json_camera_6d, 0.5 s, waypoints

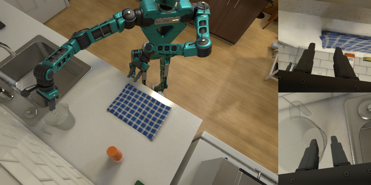R -454 69 828, -23 74 63, -83 -49 28, 28. L -42 -91 1026, -54 81 22, 78 58 -25, 41. Camera 933, 4 -45 -89
{"right": {"position": [-0.454, 0.069, 0.828], "rotation": [-0.512, 0.460, -0.726, -0.829, -0.485, 0.277], "gripper": 0.028}, "left": {"position": [-0.042, -0.091, 1.026], "rotation": [0.335, -0.036, 0.942, 0.775, 0.578, -0.253], "gripper": 0.041}}

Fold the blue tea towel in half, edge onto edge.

{"right": {"position": [-0.462, 0.093, 0.847], "rotation": [-0.511, 0.459, -0.726, -0.830, -0.485, 0.277], "gripper": 0.028}, "left": {"position": [-0.042, -0.091, 1.026], "rotation": [0.335, -0.036, 0.942, 0.775, 0.578, -0.253], "gripper": 0.041}}
